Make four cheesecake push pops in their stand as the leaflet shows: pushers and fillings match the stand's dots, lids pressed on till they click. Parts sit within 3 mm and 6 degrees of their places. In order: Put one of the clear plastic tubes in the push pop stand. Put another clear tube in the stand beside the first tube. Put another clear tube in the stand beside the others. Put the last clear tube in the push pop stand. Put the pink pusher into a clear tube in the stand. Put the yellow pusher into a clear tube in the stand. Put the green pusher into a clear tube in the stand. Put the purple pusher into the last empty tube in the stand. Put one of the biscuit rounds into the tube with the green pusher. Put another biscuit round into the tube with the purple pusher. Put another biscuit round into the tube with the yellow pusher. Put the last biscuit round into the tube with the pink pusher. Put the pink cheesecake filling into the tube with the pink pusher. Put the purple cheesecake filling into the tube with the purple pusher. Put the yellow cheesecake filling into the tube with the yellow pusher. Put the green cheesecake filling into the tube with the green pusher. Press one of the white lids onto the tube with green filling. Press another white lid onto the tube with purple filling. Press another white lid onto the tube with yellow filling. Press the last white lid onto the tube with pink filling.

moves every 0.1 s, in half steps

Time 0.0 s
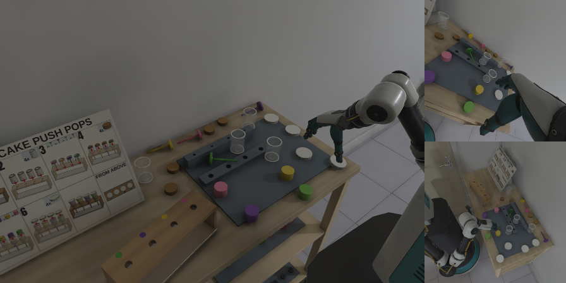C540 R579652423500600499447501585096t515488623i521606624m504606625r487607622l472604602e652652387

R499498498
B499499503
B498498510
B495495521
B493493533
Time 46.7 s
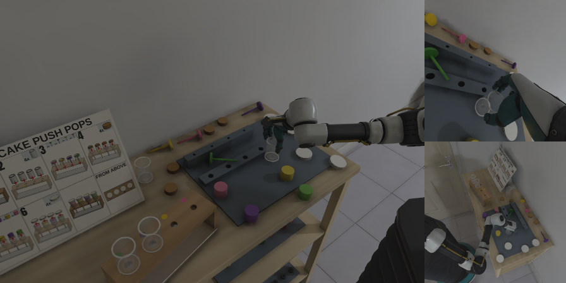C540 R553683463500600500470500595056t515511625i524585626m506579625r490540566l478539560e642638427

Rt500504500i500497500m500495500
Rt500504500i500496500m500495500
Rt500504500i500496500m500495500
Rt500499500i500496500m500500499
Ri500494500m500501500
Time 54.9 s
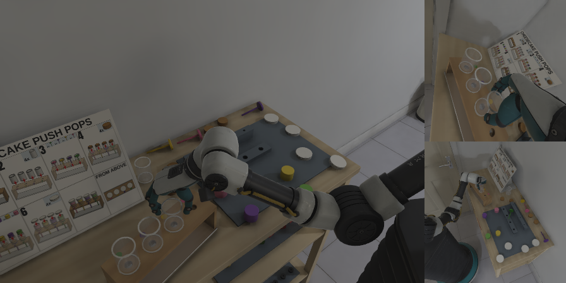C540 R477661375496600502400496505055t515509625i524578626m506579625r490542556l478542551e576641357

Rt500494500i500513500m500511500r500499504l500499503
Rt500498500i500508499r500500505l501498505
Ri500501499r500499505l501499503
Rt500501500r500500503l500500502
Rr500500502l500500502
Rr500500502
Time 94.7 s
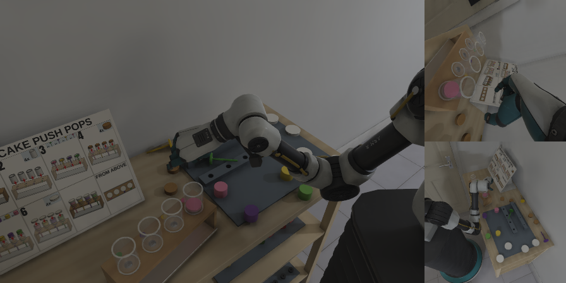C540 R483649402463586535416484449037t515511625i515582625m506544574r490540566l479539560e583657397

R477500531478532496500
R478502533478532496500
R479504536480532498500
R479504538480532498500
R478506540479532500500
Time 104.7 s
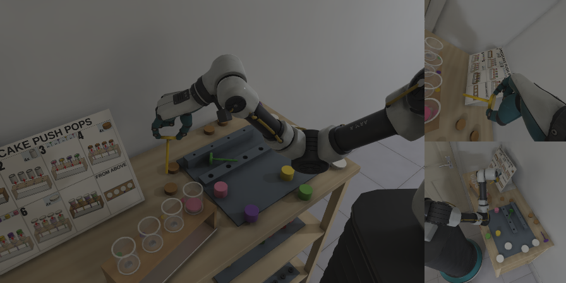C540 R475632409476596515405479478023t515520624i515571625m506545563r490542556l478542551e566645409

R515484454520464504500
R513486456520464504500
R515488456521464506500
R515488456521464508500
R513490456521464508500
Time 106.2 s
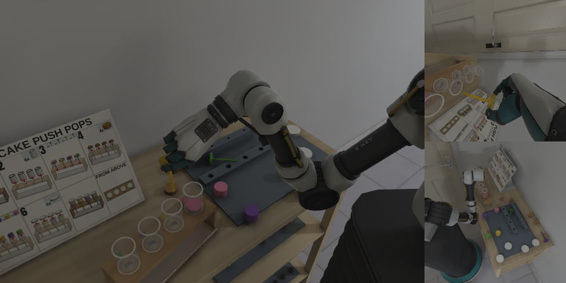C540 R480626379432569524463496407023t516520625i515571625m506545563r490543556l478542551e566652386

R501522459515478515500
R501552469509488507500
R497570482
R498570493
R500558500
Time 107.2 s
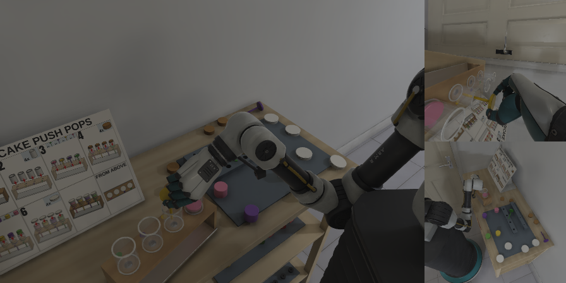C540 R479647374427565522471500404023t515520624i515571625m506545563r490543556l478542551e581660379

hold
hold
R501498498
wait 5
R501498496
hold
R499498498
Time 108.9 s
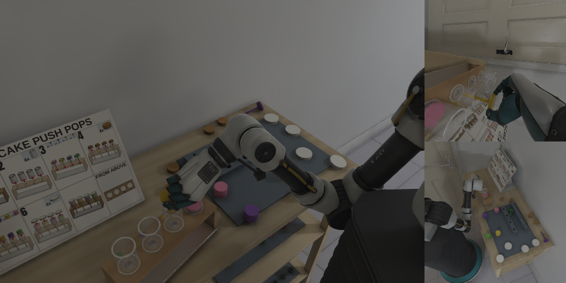C540 R479648374427565522471499404023t515520624i515571625m506545563r490543556l478542551e582660378

R507506498
R503508497
R502510499
R501510498
R501510498
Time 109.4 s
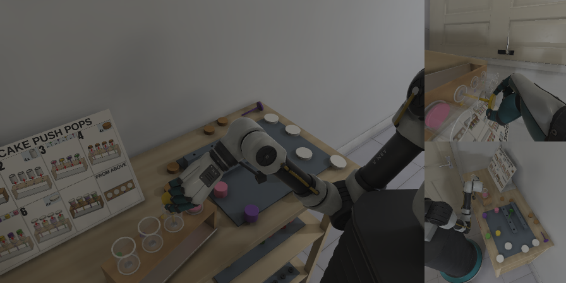C540 R480651374427565523471500404023t515520624i515571625m506545563r490543556l478542551e584660378

R501510496
R503510497
R502510499
R501508498
R501504498
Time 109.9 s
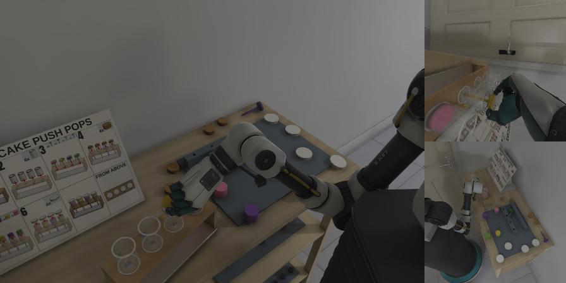C540 R480654374427565522471500404023t515520624i515571625m506545563r490543556l478542551e586661378

R501502498
hold
hold
R503498497
hold
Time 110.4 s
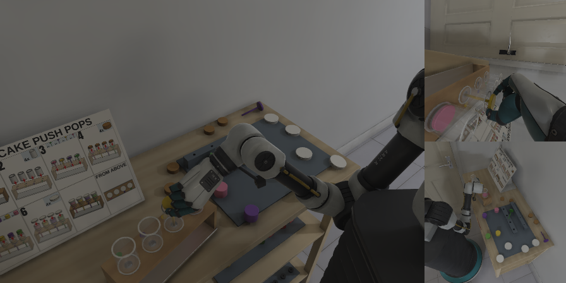C540 R480654374427565522471500404023t515520624i515571625m506545563r490543556l478542551e586661378

hold
hold
Rt501508499i501492498
Rt500503500i500497500
Rt500499500i500501500
Rt500497500i500503500
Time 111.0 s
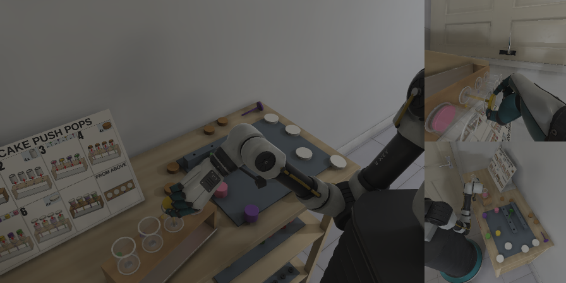C540 R480655374427565522471500404025t515519625i515572626m506545563r490543556l478542551e587661378

Rt500495500i500505500
Rt500492500i500509500m500499505r500498504l500499504
Rt500495500i500507500m500500506r500499503l500499503
Rt500498500m500500506r500498506l501498505
Rm500500506r500500504l500500503
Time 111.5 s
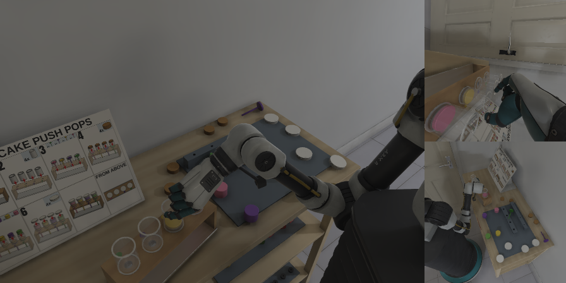C540 R480654374427565522471500404036t515512625i515581626m506545569r490541560l478540554e587661378

Rm500499505r500500504l500501503
Rr500500502l500500502
Rr500500502
hold
Rr500500501l500500501
Rr500499501
Rl501500501
R501492498t500502500i500498500r500499501l501499501
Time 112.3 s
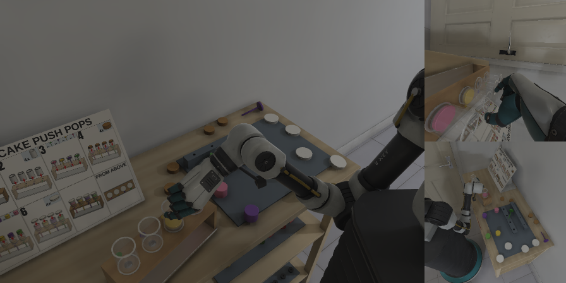C540 R480655374427565522471500404036t515512625i515581626m506543574r490540566l479540559e587661378

R501486498t501507499i501493499m500500499r500500499l501499500
R498474499t500502500i500498500m500500501r500500501l500499500
R498464501t500506500i500494500m500500499r500500499l500500499
R495456509501500498500t500501500i500498500m500500501r500500501l500500501
R493456519502502494500t499500500i500501500
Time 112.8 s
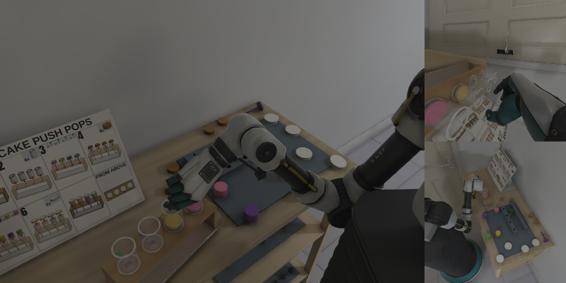C540 R480648376428565523471501404026t515518624i515575625m506543574r490540566l479539559e583660380

R487470530503504488500t500498500i500503500
R481490538505508481500i500502500
R479506546507512475500
R477514552508516471500
R480518557509516469500
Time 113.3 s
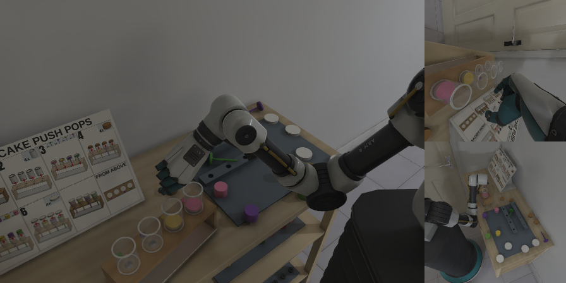C540 R475648387443576532463511408029t515516624i515577625m506543574r490540566l479539560e571655388

R485518558509518467500
R491520560509518467500
R495522561509518469500
R498524566509516469500
R504528568507516467500
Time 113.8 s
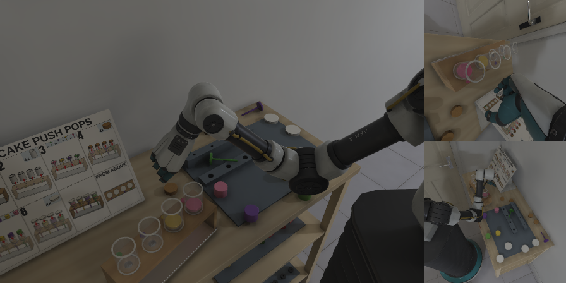C540 R474655404471585544456529415029t515516624i515577625m506543574r490540566l479539560e562648394

R509530569507514467500
R513534572507514467500
R518534574505512466500
R527536574504512464500
R535536574502510463500
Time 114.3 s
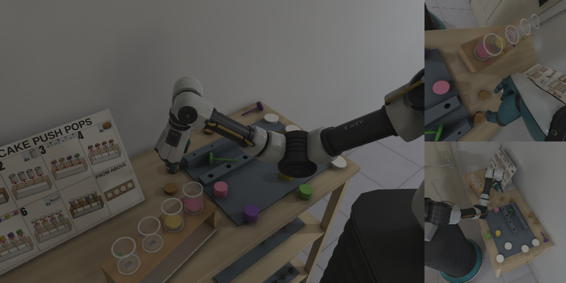C540 R480664422503587548458545421029t515516624i515577625m506543574r490540566l479539560e556641402

R540540572502510465500
R548540574502510465500
R552538573500508465500
R556536572497506466500
R561536569497502468500
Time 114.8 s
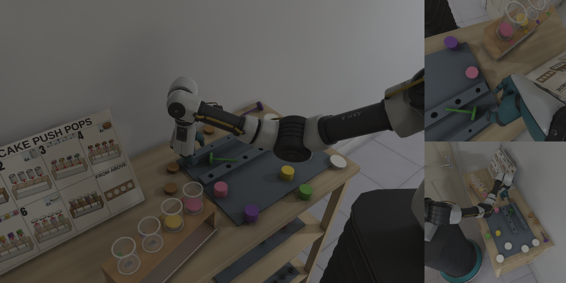C540 R493675440532583546468555423029t515516624i515577625m506543574r490540566l479539560e554635410

R554536559497496474500
R538532542499484483500
R523528523498478491500
R511524512499476498500
R505522505500478500500
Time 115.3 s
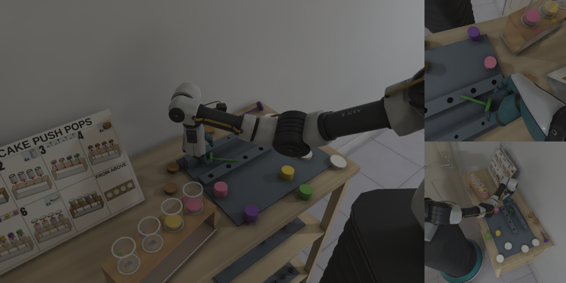C540 R500682449534580549485556419029t515516624i515577625m506543574r490540566l479539560e554633413

R503520505502482501500
R505518505500486500500
R505512505500490500500
R503508503500494500500
hold
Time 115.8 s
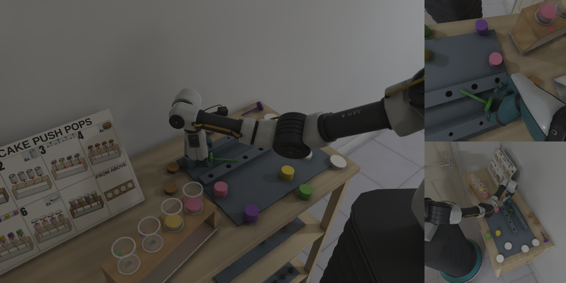C540 R500687451529580552493556418029t515516624i515577625m506543574r490540566l479539560e554634412

hold
R503496497
R504498499500498500500
R504498499
R502496499
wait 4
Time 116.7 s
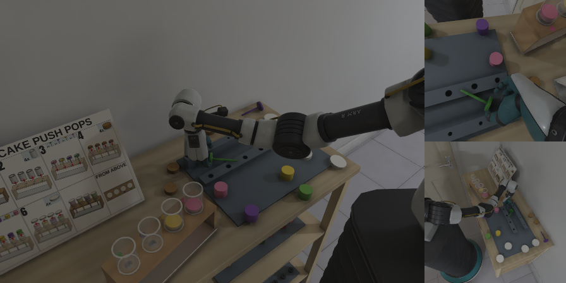C540 R500687451529580553494556418029t515516624i515577625m506543574r490540566l479539560e554634412

hold
hold
R504494499
hold
hold
R503496497
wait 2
R502500501
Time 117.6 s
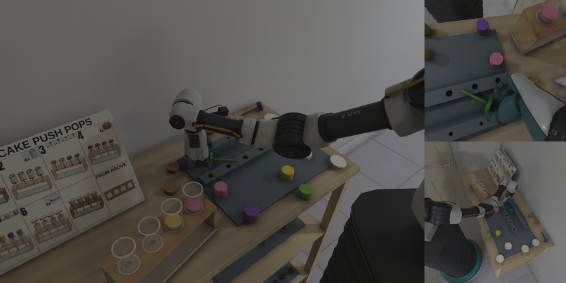C540 R500687451529580553494556418029t515516624i515577625m506543574r490540566l479539560e555634412

R501504502
R503508505
R503512503
R505512505
R505512504
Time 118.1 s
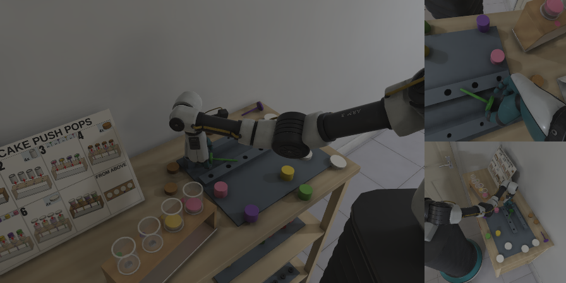C540 R500690452529580553494556418029t515516624i515577625m506543574r490540566l479539560e554633412

R507508504
R505506504
R504502501
R502500499
hold
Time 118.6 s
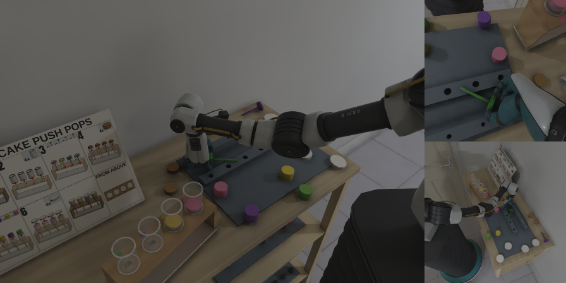C540 R501692453529580553494556418029t515516624i515577625m506543574r490540566l479539560e554633412

hold
hold
R502496499
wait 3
Rt500505500i500495500
hold
Rt500505500i500495500
Rt500504500i500496500
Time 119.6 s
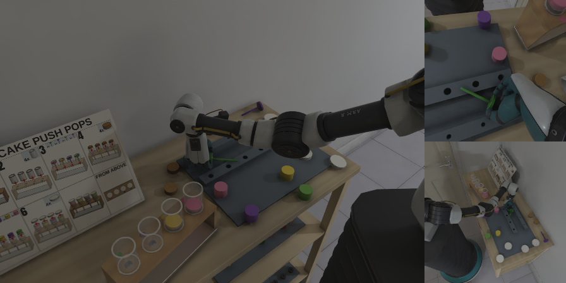C540 R501692453529580553494556418023t515520624i515573625m506543574r490540566l479539560e553633412

Rt500504500i500496500
Rt500504500i500496500
Rt500501500i500499500
Rt500505499i500495499m500500499r500500498l500500499
Rt500510498i501491498m500500497r500500497l501500497
Ri501491498r500500497
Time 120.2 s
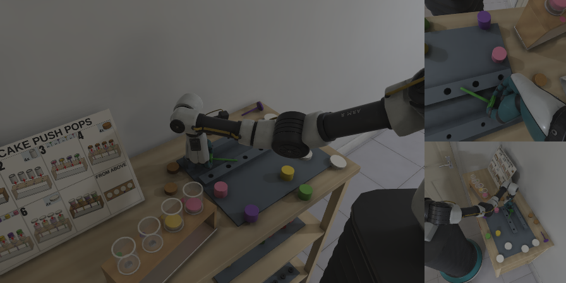C540 R501692453529580553494556418018t515524624i515569625m507544572r490540564l479539558e553633412

Rt500511498i501490498m500500497r500500497l501500497
Rt501510498m500500497r500500497
Rm500500497r500500497l500500498
Rm500500497r500500497l500500498
hold
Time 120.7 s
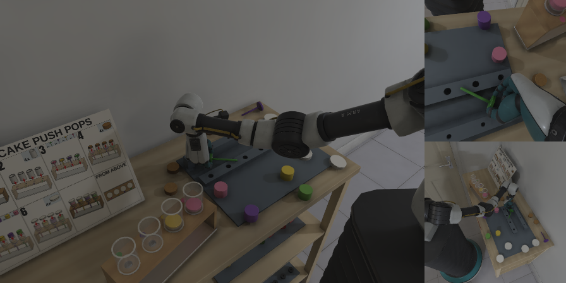C540 R501692453529580553494556418017t515524624i515569625m507544568r490540560l479539554e553633412

Rm500500497r500501497l500501498
R503494497
R503490497m500500497r500501498l500501498
R504486495
R504484495t500505499i500498500m500501499r500502499l500501499
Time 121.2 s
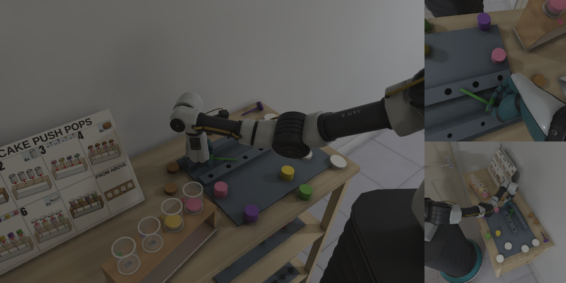C540 R501691453529580553494556418008t516530623i516562624m507544564r490541557l479540552e554633412

R502480492t499504499i500499500m500501501r500501500l500501501
R502476492i500498500r500501501
R502476492t500504499i500496499
R502480492t500499502i500500502m499499510r500498509l501498507
R502482492t500499502i500501502
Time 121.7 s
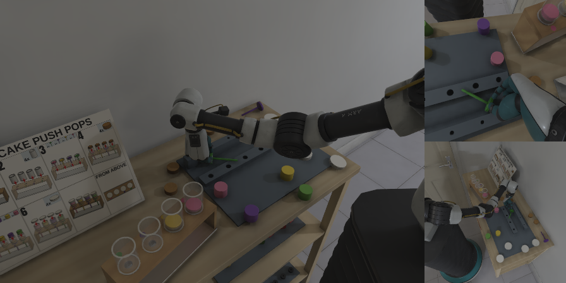C540 R501687452529580553494557418003t515534623i516560624m507544567r490541560l479540554e555634413

R502486494t500500502i500499501
R503490497t500504501i500494500
R503492497t500505500
Rt500506500i501494500
Rt500506500i501494500
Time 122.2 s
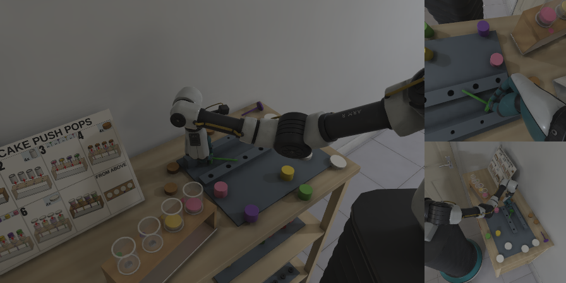C540 R501685451529580553494556418000t515539625i516554626m506543574r490540566l479539559e555634413

Rt500505500
Rt500505498i501494498m500500499r500500499
Rt500509497i501491497m500500497r500500497l500500498
Ri501493498
Rt500504499i499500500
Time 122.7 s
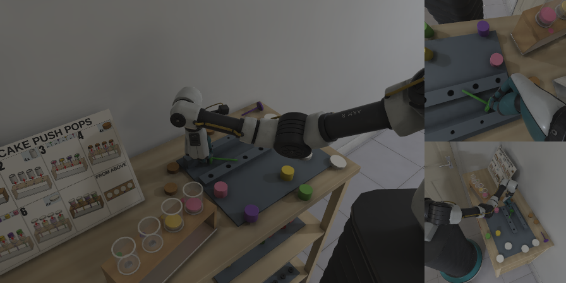C540 R501685451529580553494556418000t515540625i517550625m506543572r490540564l479539558e555634413

Rt501507498i501498499r499500500
Rt501513496i502490496m501500498r500501498l500500499
Rt501513496i502488496m501500497r500500497l500500498
R502496499499500502500t501510497i501490497r500500498
R504494499497500503500t501501499i500498499m500500501r500500501l500500501
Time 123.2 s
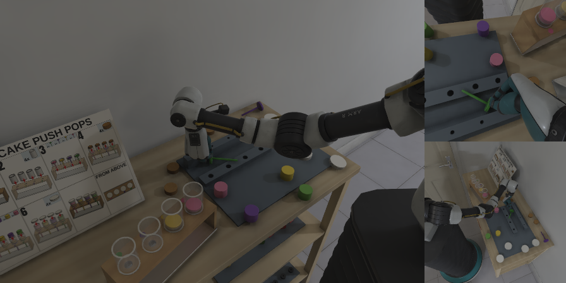C540 R501685451528580552494556417000t514541625i517551626m507543569r490540561l479539556e555634413

R508494502495500505500t501492499i499509500m499500505r500501503
R510496503492500506500t501490499i498516501r500501504
R512498503489500509500i498513501m500500503r500500502l500500502
R513496504485498510500i499505499r500500502
R515496504482496512500i500500499r500499501l500500502
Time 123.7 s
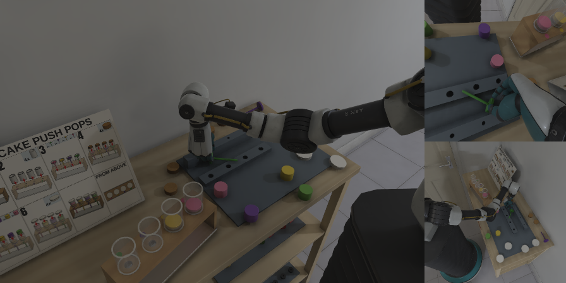C540 R502685452522586545491548413008t515531624i515563626m506543574r490541565l478539559e560635418

R515496504477494514500
R519498505475494516500
R521498506472492517500
R521498508470492518500
R520498510469492520500
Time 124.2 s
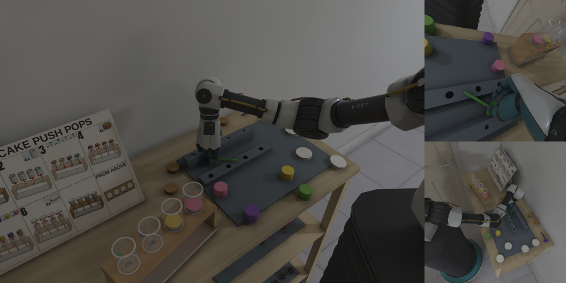C540 R506686453509595528492529405008t515531624i515563625m506543574r490540566l478539560e571633429

R519498514471496521500
R515498513474498520500
R511502512479500517500
R507516506486500513500
R504528501491500508500
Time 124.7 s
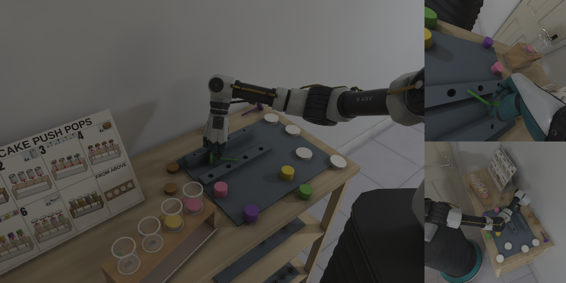C540 R508689455493599509491508401008t515531624i515563625m506543574r490540566l478539560e578628438

R502530499497500503500
R501526498
R501520498
R502512499
R502504499
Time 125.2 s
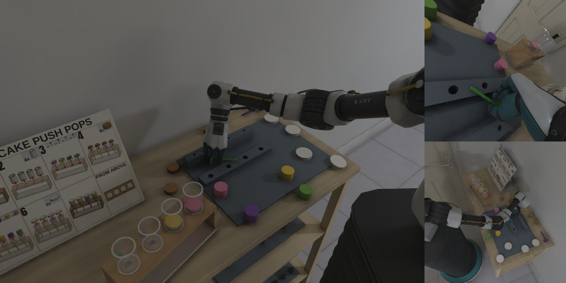C540 R508695456493599508491507401008t515531624i515563625m506543574r490540566l478539560e576630435

hold
R501498496
hold
hold
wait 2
Rt500504500i501495500
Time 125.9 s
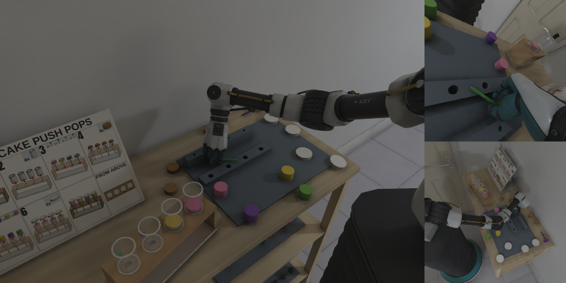C540 R508695455493599508491507401008t515531624i515563625m506543574r490540566l478539560e575630435

hold
Ri501495500
Rt500503500i500495500
Rt500503500i500495500
Ri500495500
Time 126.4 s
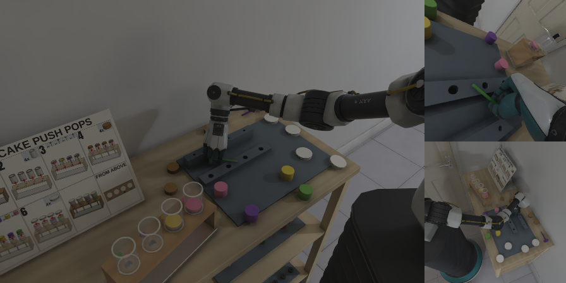C540 R508695455493599508491507401000t515536624i516555626m506543574r490540566l478539560e575630435

Rt500499500
Rt500504499i501495498m500500499r500500499l501500499
Rt501509497i502491496m500500497r500500497l501500497
Rt501511496
Rt501511497i501492497m500500497r500500497l501500497
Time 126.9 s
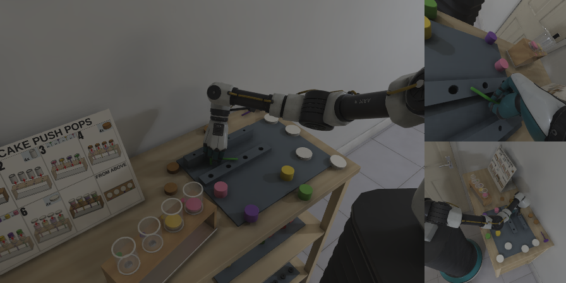C540 R508695456493599508491507401000t515537624i517553625m506543571r490540563l479539557e575630435

Rm500500497r500500497
Rt501509498i501491497m500500497r500500497l500500498
Rm500500497r500500497l500500498
hold
Rm500500497r500501497l500501498
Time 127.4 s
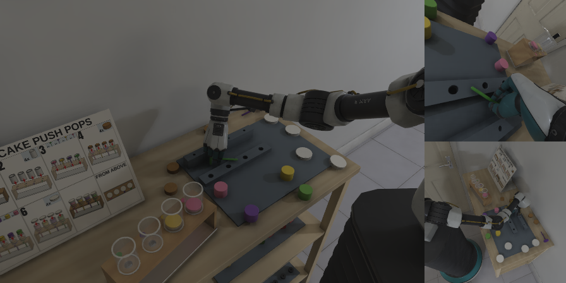C540 R508695455493599508491507401000t515537624i516554625m506544567r490540559l479540554e575630435

R503490497
R504482495m500500497l500501498
R504472495
R504466495m500501498r499501499l500501499
R506458493504504501500
